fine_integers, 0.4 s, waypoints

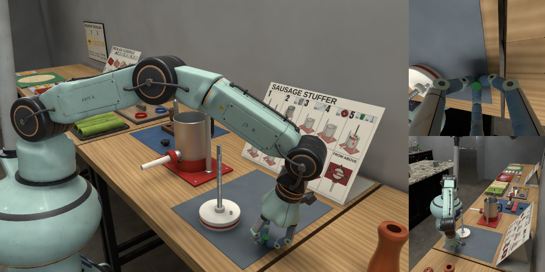R 294 -511 26, -10 28 -95, -66 -74 -15, 10, tips 0 -14 144, 11 6 143, -10 6 143. Base. Camera -196 -913 566, 57 72 -40, 78 -62 -3
29413,-51136,2568,-27138,10012,2848,1022,0,-1428,14386,1136,637,14268,-1045,593,14289,0,0,0

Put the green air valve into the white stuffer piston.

29545,-50131,4978,-27235,10048,2730,0,0,-194,13728,-443,-242,13277,537,-368,13277,0,7,0
